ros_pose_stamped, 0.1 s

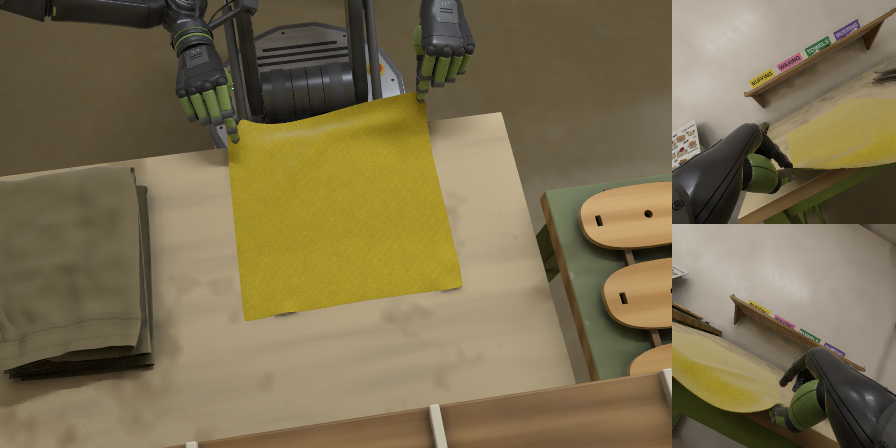R 395 -144 27, 77 21 -60, 61 1 79, 17, tips 15 22 125, 15 65 126, 7 43 74, -10 40 66, -21 39 59. L 384 147 54, 54 -20 -82, -84 0 -55, 0, tips 15 -39 125, 18 -51 125, 7 -45 63, -10 -43 56, -22 -42 51. Base. Camera 923 -66 931, -37 6 -93, 14 99 0
right_pose: {position: {x: 0.3948, y: -0.1438, z: 0.0275}, orientation: {x: 0.596, y: 0.667, z: 0.376, w: 0.241}}
right_gripper: {position: 0.0170}
right_thumb: {thumb_x: 0.0152, thumb_y: 0.0223, thumb_z: 0.1246}
right_index: {index_x: 0.0153, index_y: 0.0654, index_z: 0.1256}
right_middle: {middle_x: 0.0067, middle_y: 0.0433, middle_z: 0.0742}
right_ring: {ring_x: -0.0102, ring_y: 0.0399, ring_z: 0.0662}
right_little: {little_x: -0.0214, little_y: 0.0389, little_z: 0.0594}
left_pose: {position: {x: 0.3836, y: 0.1469, z: 0.0540}, orientation: {x: -0.655, y: 0.693, z: -0.271, w: 0.131}}
left_gripper: {position: 0.0000}
left_thumb: {thumb_x: 0.0153, thumb_y: -0.0395, thumb_z: 0.1251}
left_index: {index_x: 0.0178, index_y: -0.0505, index_z: 0.1254}
left_middle: {middle_x: 0.0067, middle_y: -0.0448, middle_z: 0.0627}
left_ring: {ring_x: -0.0104, ring_y: -0.0427, ring_z: 0.0558}
left_little: {little_x: -0.0218, little_y: -0.0420, little_z: 0.0507}
base: {forward: 0.0000, left: 0.0000, turn_left: 0.000}

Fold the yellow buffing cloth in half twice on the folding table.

right_pose: {position: {x: 0.3928, y: -0.1433, z: 0.0252}, orientation: {x: 0.596, y: 0.667, z: 0.376, w: 0.241}}
right_gripper: {position: 0.0102}
right_thumb: {thumb_x: 0.0152, thumb_y: 0.0273, thumb_z: 0.1246}
right_index: {index_x: 0.0158, index_y: 0.0599, index_z: 0.1256}
right_middle: {middle_x: 0.0066, middle_y: 0.0433, middle_z: 0.0743}
right_ring: {ring_x: -0.0103, ring_y: 0.0399, ring_z: 0.0657}
right_little: {little_x: -0.0212, little_y: 0.0388, little_z: 0.0594}
left_pose: {position: {x: 0.3837, y: 0.1469, z: 0.0540}, orientation: {x: -0.655, y: 0.693, z: -0.271, w: 0.131}}
left_gripper: {position: 0.0003}
left_thumb: {thumb_x: 0.0166, thumb_y: -0.0547, thumb_z: 0.1197}
left_index: {index_x: 0.0194, index_y: -0.0378, index_z: 0.1199}
left_middle: {middle_x: 0.0067, middle_y: -0.0446, middle_z: 0.0633}
left_ring: {ring_x: -0.0106, ring_y: -0.0430, ring_z: 0.0557}
left_little: {little_x: -0.0211, little_y: -0.0416, little_z: 0.0508}
base: {forward: -0.0001, left: 0.0000, turn_left: 0.000}
